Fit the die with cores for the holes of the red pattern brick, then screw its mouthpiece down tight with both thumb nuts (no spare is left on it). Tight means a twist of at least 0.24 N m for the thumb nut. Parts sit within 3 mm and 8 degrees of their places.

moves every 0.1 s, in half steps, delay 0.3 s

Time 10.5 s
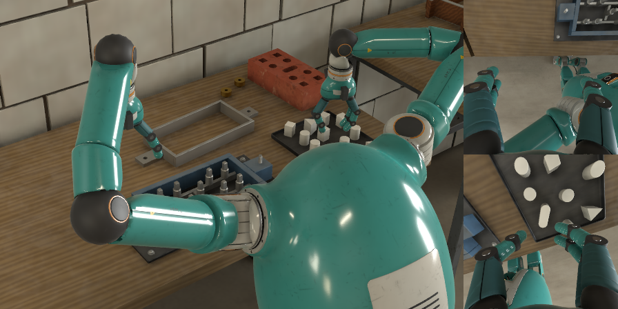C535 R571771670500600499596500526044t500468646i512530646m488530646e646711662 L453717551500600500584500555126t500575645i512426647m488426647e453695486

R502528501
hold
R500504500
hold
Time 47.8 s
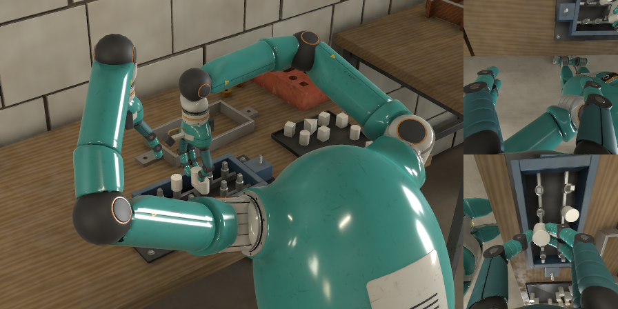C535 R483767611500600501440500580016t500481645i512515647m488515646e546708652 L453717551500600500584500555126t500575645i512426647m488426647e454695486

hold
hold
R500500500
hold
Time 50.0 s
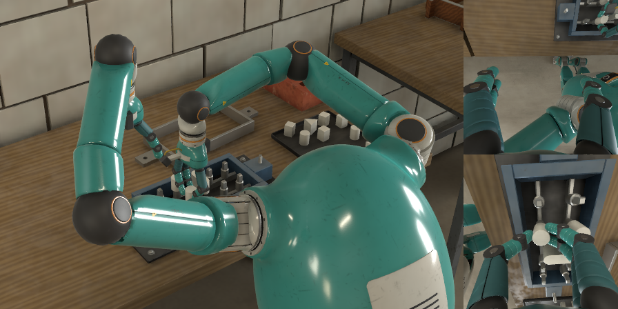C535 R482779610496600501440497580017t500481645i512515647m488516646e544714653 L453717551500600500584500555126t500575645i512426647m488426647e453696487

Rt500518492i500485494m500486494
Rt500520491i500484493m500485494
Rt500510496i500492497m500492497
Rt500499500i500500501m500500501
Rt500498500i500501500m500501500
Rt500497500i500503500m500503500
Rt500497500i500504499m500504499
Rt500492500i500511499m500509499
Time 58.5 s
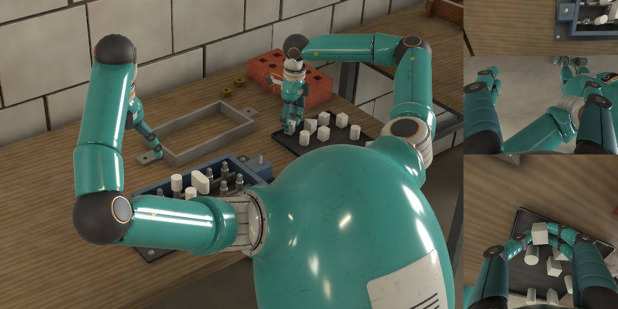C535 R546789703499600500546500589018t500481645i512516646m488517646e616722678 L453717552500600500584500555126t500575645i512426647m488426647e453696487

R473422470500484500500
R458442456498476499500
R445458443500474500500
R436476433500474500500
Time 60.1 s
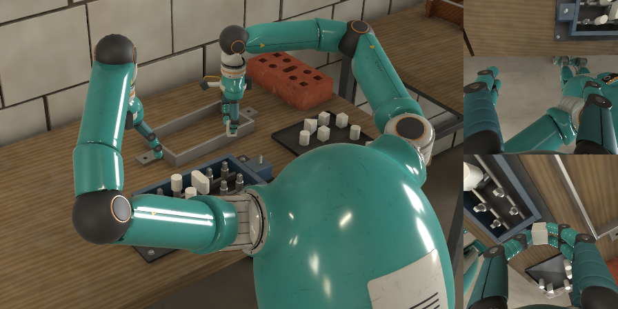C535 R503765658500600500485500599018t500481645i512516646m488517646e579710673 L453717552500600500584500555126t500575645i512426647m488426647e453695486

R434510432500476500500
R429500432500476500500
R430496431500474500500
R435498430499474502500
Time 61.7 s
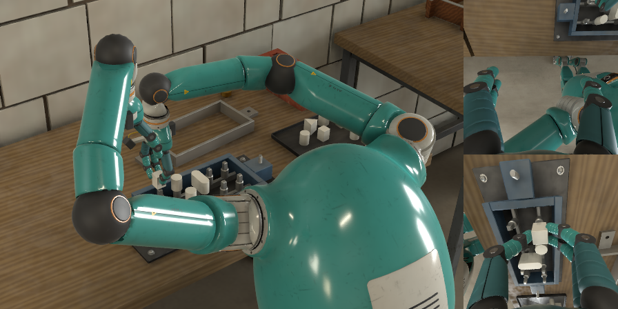C535 R462772616499600500442499582018t500481645i512516646m488517646e533716640 L453717551500600500584500555126t500575645i512426647m488426647e453695486

R500500500
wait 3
R501502498
R503506497
R503508497
R501508498
R500508500
R498510499
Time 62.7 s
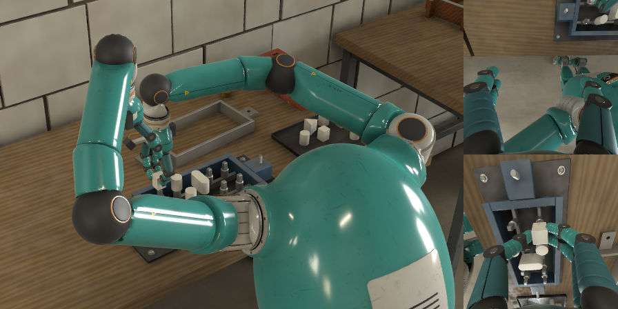C535 R463773615499600500442500582018t500481645i512516646m488517646e533717640 L453717551500600500584500555126t500575645i512426647m488426647e453695486

R500512497
R501512498
R500512500
R498514499
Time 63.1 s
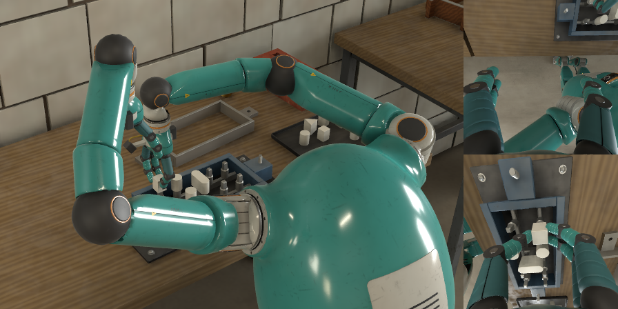C535 R463775615499600500442500582018t500481645i512516646m488517646e533718641 L453717552500600500584500555126t500575645i512426647m488426647e453695486

R498512499
R500510500
R500510500
R498508499
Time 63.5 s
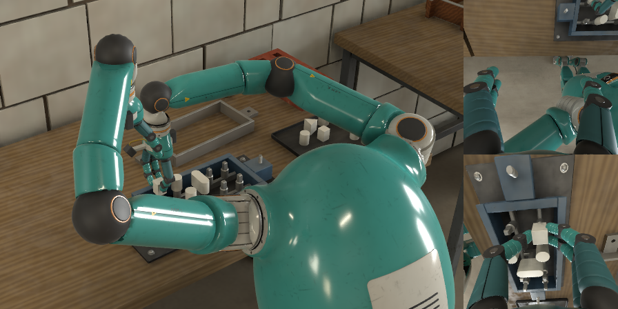C535 R463777615499600500443499582018t500481645i512516646m488517646e533719641 L453717552500600500584500555126t500575645i512426647m488426647e453695486

hold
hold
Rt500516494i500487496m500488496
Rt500506498i500496499m500496499
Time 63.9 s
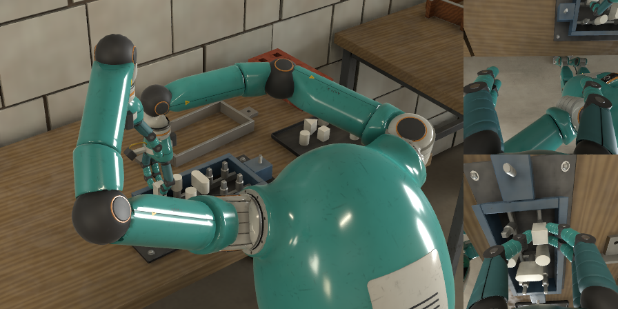C535 R463779615499600500443499582018t500481645i512516646m488517646e533720641 L453717552500600500584500555126t500575645i512426647m488426647e453695486

Rt500499500i500501500m500501500
Rt500498500i500502500m500502500
Rt500497500i500503500m500503500
R500502500t500496500i500504500m500504500
Rt500492500i500509500m500509500
R502500501t500494500m500507500
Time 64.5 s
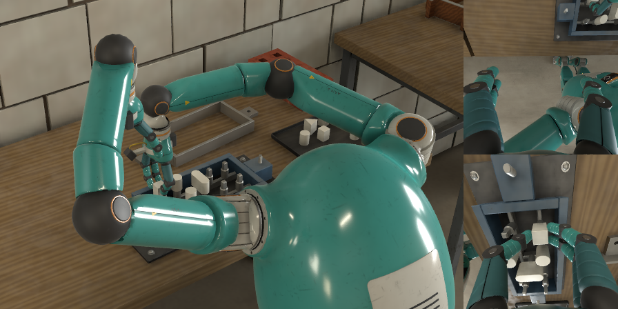C535 R463779615499600500442500582023t500479645i512518647m488519647e533720641 L453717551500600500584500555126t500575645i512426647m488426647e453695486

Rm500505500
hold
R500498500
R500492500
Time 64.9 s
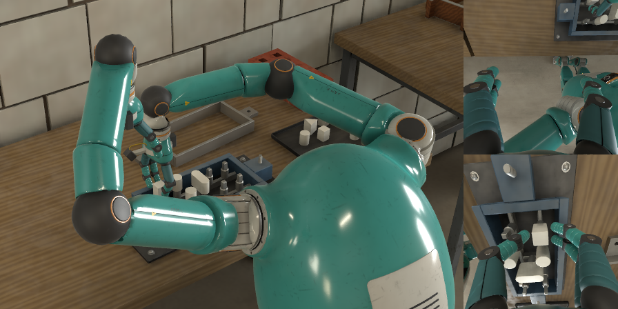C535 R463780615499600500442500582036t500472645i512526647m488526647e533720641 L453717551500600500584500555126t500575645i512426647m488426647e453695486

R502482501
R500466503
R505454507
R527454521e525466523
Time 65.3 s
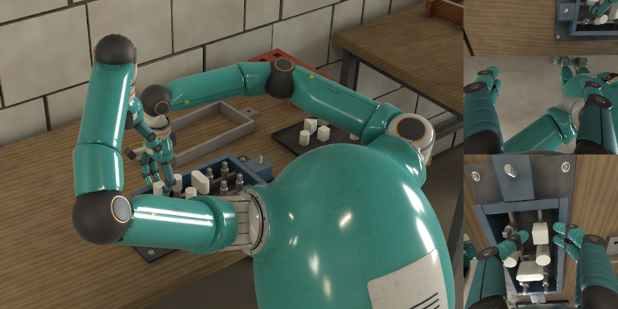C535 R463778615499600500443500582039t500471645i512528647m488528647e533720641 L453717551500600500584500555126t500575645i512426647m488426647e453695486

R550460540 Le500504503
R563474553500502500500e557476563
R569496558498504499500
R569492558500504500500
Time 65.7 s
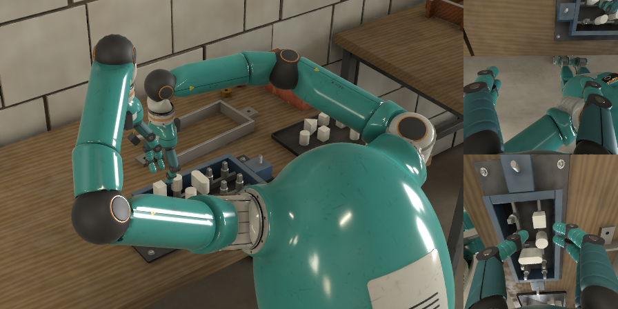C535 R467769618499600501443499582039t500471645i512528647m488528647e536715643 L453717551500600500584500555126t500575645i512426647m488426647e453695486

R572508558
R571508559501504498500
R569506561
R571506559498504499500
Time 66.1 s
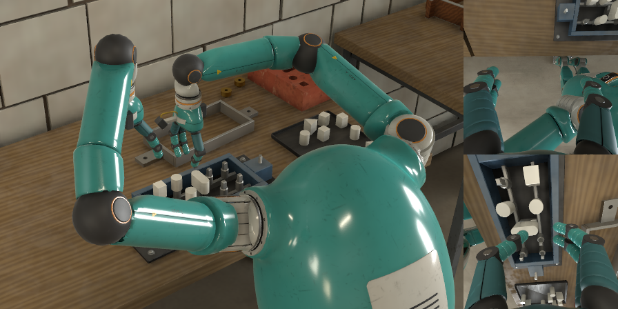C535 R481767630499600500444499583039t500471645i512528647m488528647e549711657 L453717551500600500584500555126t500575645i512426647m488426647e453696487

R571506559498504499500
R569506558e575498532
R567506557501504498500
R566504555
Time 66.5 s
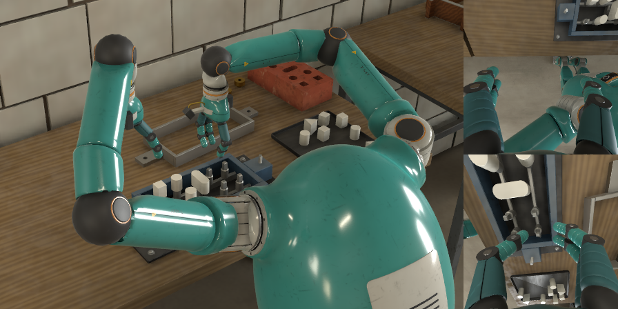C535 R497769643499600500447499585039t500471645i512528647m488528647e565713668 L453717551500600500584500555126t500575645i512426647m488426647e453696487

R565502557498504499500
R566500558498504499500
R569502561500504500500
R571504559
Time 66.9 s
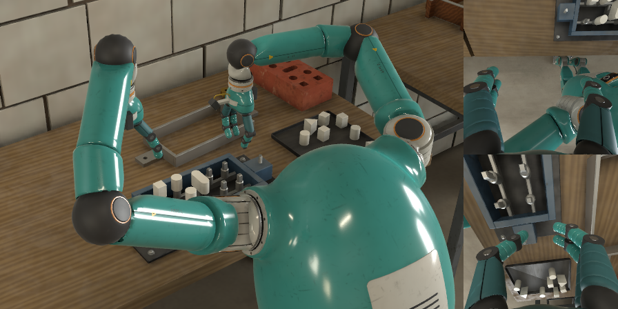C535 R511770656499600500449499586039t500471645i512528647m488528647e582713675 L453717551500600500584500555126t500575645i512426647m488426647e453696486

R572506560501504498500e578500501
R573506559
R572504558500504500500
R570506556498504499500
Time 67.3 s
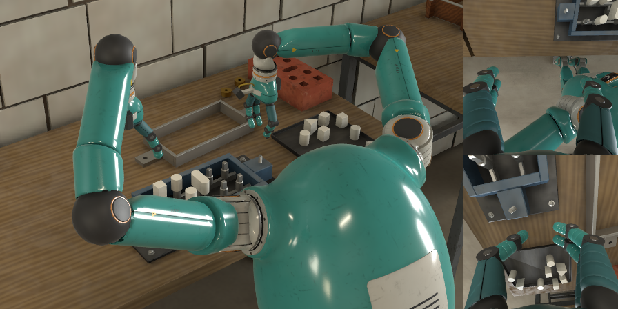C535 R526770668499600500451499587039t500471645i512528647m488528647e599715677 L453717551500600500584500555126t500575645i512426647m488426647e453696486

R569506558
R567512557500504500500
R566522553
R551538541
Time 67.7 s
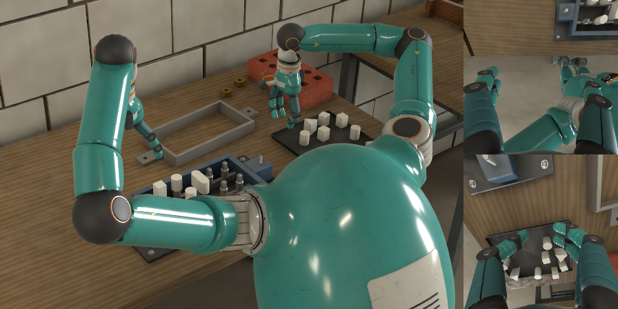C535 R544772683499600500454500589039t500471645i512528647m488528647e618716676 L453717552500600500584500555126t500575645i512426647m488426647e453695486

R536548529e526510493
R520546516
R508536506
R502522501
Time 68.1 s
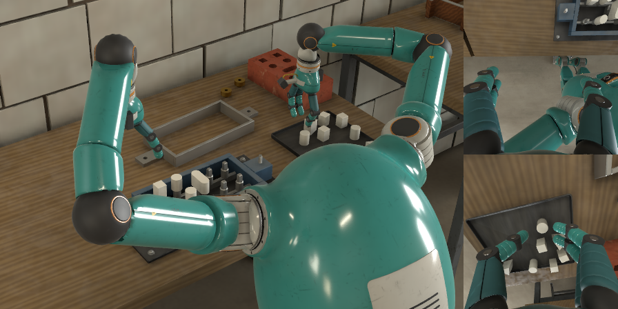C535 R554778691499600500455500589039t500471645i512528647m488528647e627718674 L453717551500600500584500555126t500575645i512426647m488426647e453695486

hold
R497502500
hold
R500500500
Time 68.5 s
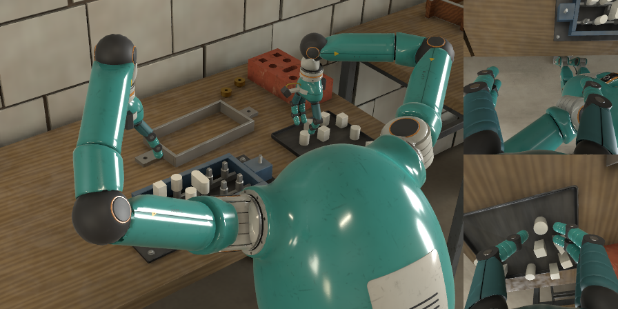C535 R556784693499600500455500589039t500471645i512528647m488528647e629720674 L453717551500600500584500555126t500575645i512426647m488426647e453695486

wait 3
R500502500501500498500
R501508498
R501516498
R501522498
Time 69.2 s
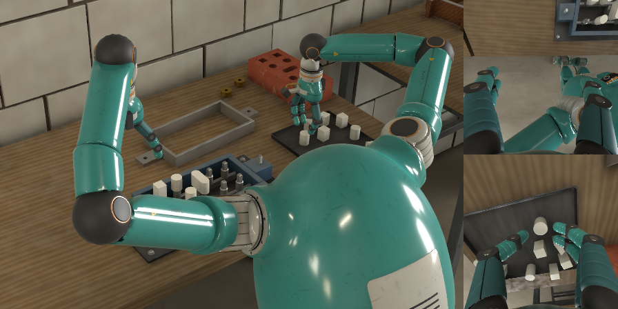C535 R556784693499600500455500589039t500471645i512528647m488528647e629720674 L453717551500600500584500555126t500575645i512426647m488426647e453695486

R501526498
R500524500
R500520500
R500516500
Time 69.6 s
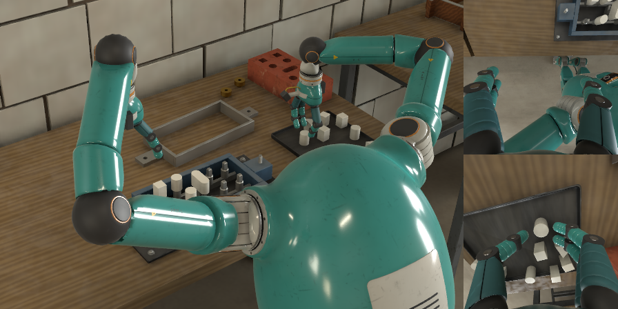C535 R556787692500600500455499589039t500471645i512528647m488528647e628721674 L453717551500600500584500555126t500575645i512426647m488426647e453695486

hold
R500502500
hold
hold
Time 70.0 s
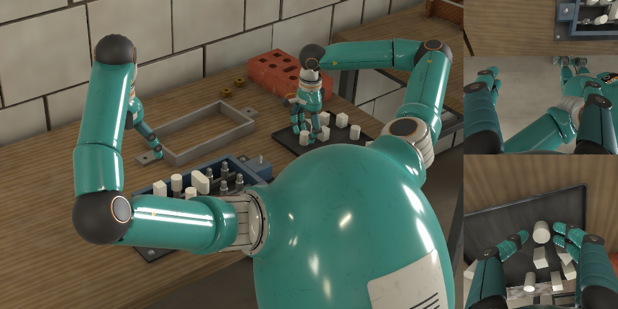C535 R556792692500600500455499589039t500471645i512528647m488528647e628723674 L453717551500600500584500555126t500575645i512426647m488426647e453695486

Rt500505500i500494499m500495500
hold
Rt500505500i500494500m500495500
Rt500505500i500495500m500495500
Rt500504500i500495500m500495500
Rt500504500i500495500m500495500
